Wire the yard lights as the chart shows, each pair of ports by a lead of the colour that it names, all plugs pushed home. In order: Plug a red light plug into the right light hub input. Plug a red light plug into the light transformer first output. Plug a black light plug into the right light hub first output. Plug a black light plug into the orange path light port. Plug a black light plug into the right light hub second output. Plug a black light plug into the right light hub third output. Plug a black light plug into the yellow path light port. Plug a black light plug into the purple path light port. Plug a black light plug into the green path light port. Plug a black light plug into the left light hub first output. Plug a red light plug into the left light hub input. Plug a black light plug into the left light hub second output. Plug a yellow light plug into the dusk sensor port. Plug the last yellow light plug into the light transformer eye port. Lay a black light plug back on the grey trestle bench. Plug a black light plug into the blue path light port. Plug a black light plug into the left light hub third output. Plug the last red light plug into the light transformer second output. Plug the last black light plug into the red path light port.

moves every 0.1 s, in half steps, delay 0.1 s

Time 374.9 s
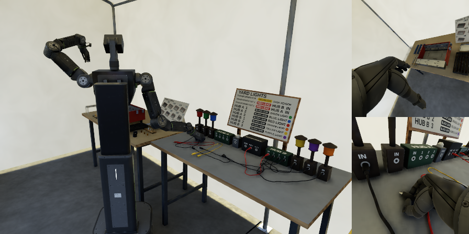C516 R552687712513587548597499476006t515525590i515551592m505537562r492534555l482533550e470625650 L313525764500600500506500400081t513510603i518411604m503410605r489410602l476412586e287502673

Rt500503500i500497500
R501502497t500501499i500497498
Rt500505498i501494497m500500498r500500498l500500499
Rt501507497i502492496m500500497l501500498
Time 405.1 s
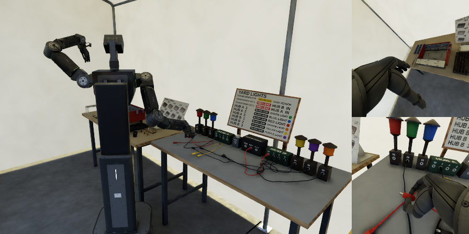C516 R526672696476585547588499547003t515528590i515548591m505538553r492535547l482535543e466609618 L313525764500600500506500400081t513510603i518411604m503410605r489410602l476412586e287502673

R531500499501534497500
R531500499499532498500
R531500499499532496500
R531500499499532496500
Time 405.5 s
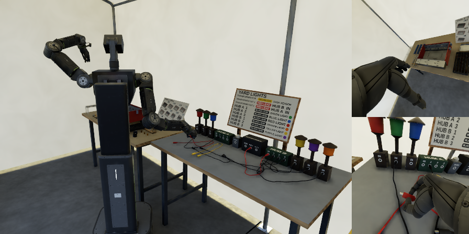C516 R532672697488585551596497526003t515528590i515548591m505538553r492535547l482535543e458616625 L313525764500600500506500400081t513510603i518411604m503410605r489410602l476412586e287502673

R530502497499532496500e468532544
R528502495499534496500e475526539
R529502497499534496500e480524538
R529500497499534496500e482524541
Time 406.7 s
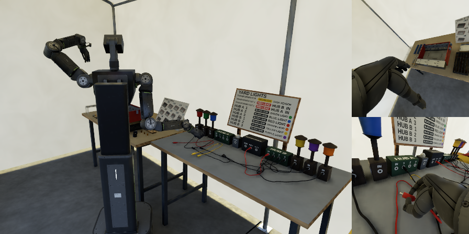C516 R550673697524585546594491468002t515528590i515548591m505538552r492535547l482535543e452628648 L313525764500600500506500400081t513510603i518411604m503410605r489410602l476412586e287502673

R535500504497532497500
R532500502497532497500
R532502502497532497500
R532502502497532497500
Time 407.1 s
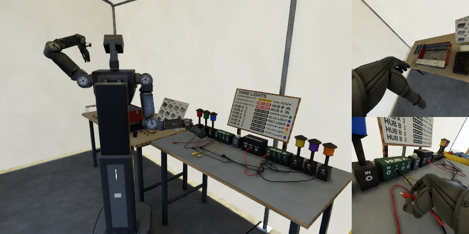C516 R556673698532586540587489453002t515528590i515548591m505538552r492535547l482535543e454630656 L313525764500600500506500400081t513510603i518411604m503410605r489410602l476412586e287502673

R532504502497532497500
R533504504494534495500
R533504504494534495500
R535504506495534497500
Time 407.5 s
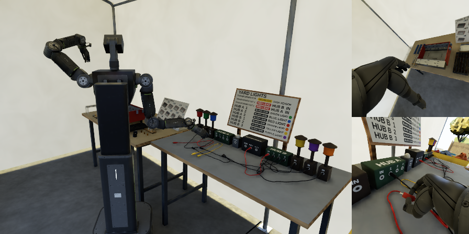C516 R562674698541586531576486437002t515528590i515548591m505538552r492535547l482535543e456631670 L313525764500600500506500400081t513510603i518411604m503410605r489410602l476412586e287502673

R540506508495532497500
R549510516495530497500
R555512527495526497500
R552510532496518499500
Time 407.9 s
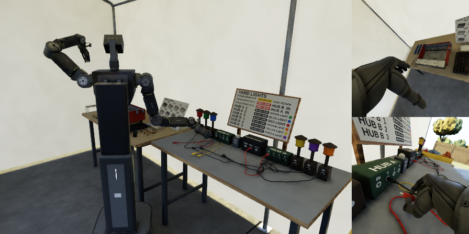C516 R571676701548585519561483423002t515528590i515548591m505538552r492535547l482535543e466627685 L313525764500600500506500400081t513510603i518411604m503410605r489410602l476412586e287502673

R543508530498510501500
R531506524
R522504518
R511500509500500500500
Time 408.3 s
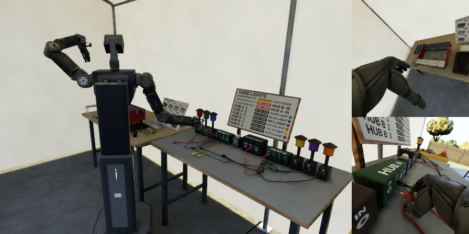C516 R577677705549586516558482420002t515528590i515548591m505538552r492535547l482535543e475623690 L313525764500600500506500400081t513510603i518411604m503410605r489410602l476412586e287502673

hold
R500498500
hold
hold
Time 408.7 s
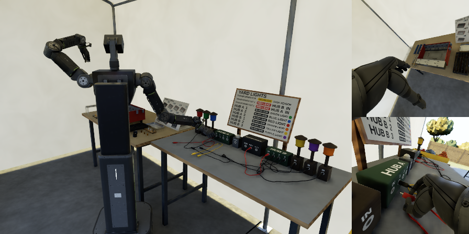C516 R578677706549586516558482420002t515528590i515548591m505538552r492535547l482535543e476623690 L313525764500600500506500400081t513510603i518411604m503410605r489410602l476412586e287502673

hold
hold
hold
hold
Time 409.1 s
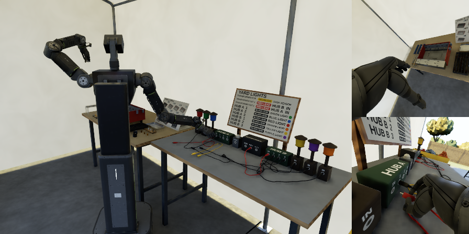C516 R578677706549586516558482420002t515528590i515548591m505538552r492535547l482535543e476623690 L313525764500600500506500400081t513510603i518411604m503410605r489410602l476412586e287502673

R504498501499500503500
R508496506497500503500
R511494509495502506500
R511496509
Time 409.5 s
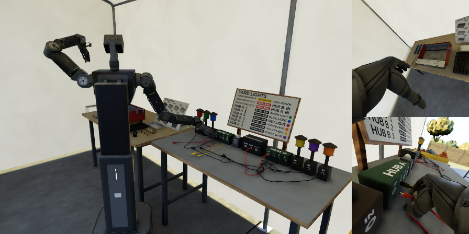C516 R579677707548586515558481420002t515528590i515548591m505538552r492535547l482535543e477622691 L313525764500600500506500400081t513510603i518411604m503410605r489410602l476412586e287502673

hold
R503496501499500503500
R499498498
R499498498
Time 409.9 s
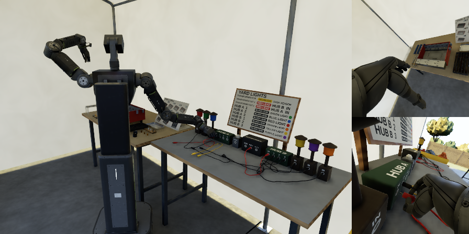C516 R580677708546588513557481420002t515528590i515548591m505538552r492535547l482535543e480620693 L313525764500600500506500400081t513510603i518411604m503410605r489410602l476412586e287502673

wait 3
R502498499
R503498501
R503498503
R504498505
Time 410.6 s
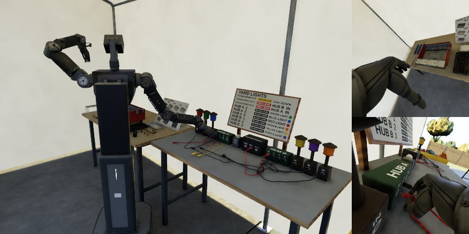C516 R580677708546588513558481420002t515528590i515548591m505538552r492535547l482535543e480620693 L313525764500600500506500400081t513510603i518411604m503410605r489410602l476412586e287502673

R506500505
R506500505
R506500505
R506498505
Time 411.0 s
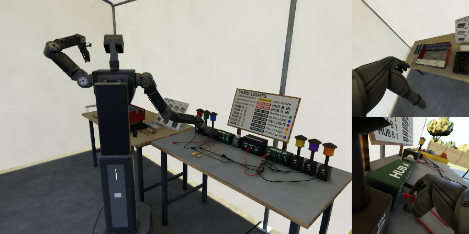C516 R581677709546588513557481420002t515528590i515548591m505538552r492535547l482535543e482619694 L313525764500600500506500400081t513510603i518411604m503410605r489410602l476412586e287502673

hold
R505498503
R506498505
R508498506
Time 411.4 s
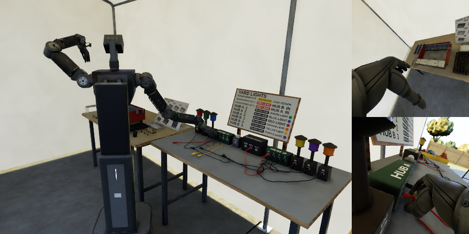C516 R582677710546588513558481420002t514528590i515548591m505538552r492535547l482535543e483618694 L313525764500600500506500400081t513510603i518411604m503410605r489410602l476412586e287502673

R508498506
R508498506
R508498506
R508498504
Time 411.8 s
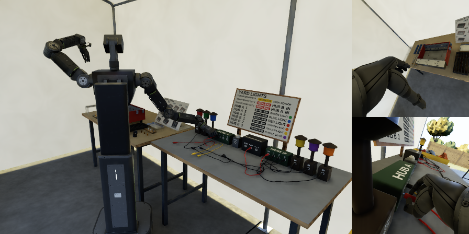C516 R582676711546588513557481420002t514528590i515548592m505538552r492535547l482535543e484617694 L313525764500600500506500400081t513510603i518411604m503410605r489410602l476412586e287502673

R509498503
R509498503
R499500498
R497500497
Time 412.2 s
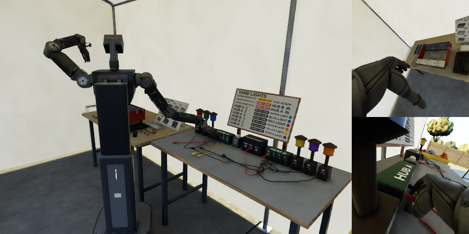C516 R583676711546588513557481420003t513528590i515548592m505538552r492535547l482535543e485617695 L313525764500600500506500400081t513510603i518411604m503410605r489410602l476412586e287502673

hold
hold
hold
hold
Rt501506498i501494497r500501500
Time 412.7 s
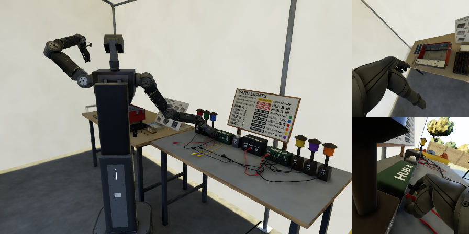C516 R583676711546588513558481420003t515528590i515548592m505538552r492535547l482535543e485617695 L313525764500600500506500400081t513510603i518411604m503410605r489410602l476412586e287502673

R501496496t500502499i500498499
Rt500499500i500501500r500499500
Rt500499500r500499500
R499498498t500498500i499503500
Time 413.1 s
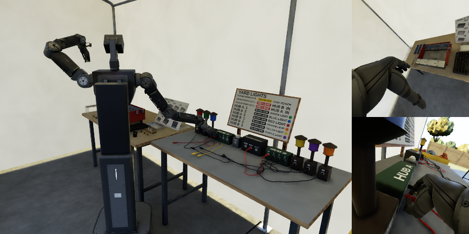C516 R583676711546588513558481420004t514526590i515548592m505538552r492535547l482535543e484617694 L313525764500600500506500400081t513510603i518411604m503410605r489410602l476412586e287502673

Rt500498500
Rt500495500i499506500m500500501r500500501l500500501
Rt500495500i499507500m500499504l500499503
Rt500498500m500500505r500499505l501498503
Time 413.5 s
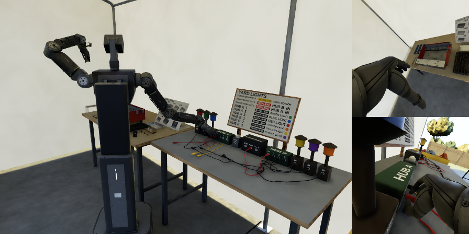C516 R583676711546588513558481420010t514523590i515553592m505538553r492535547l482535543e484617694 L313525764500600500506500400081t513510603i518411604m503410605r489410602l476412586e287502673

Rm500500505r500499504l500499503
Rm500500505r500501504
Rm500499504r500500504l500500501
R497500497m500499503l500500501
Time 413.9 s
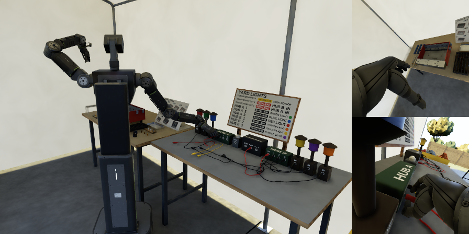C516 R583676711546588513558481420013t514522590i514557592m505538560r492534552l482534547e484617694 L313525764500600500506500400081t513510603i518411604m503410605r489410602l476412586e287502673

R491502492m500499502l500500501
R486504488r500500501l500500501
R480502483l500500501
R475502481l501499503
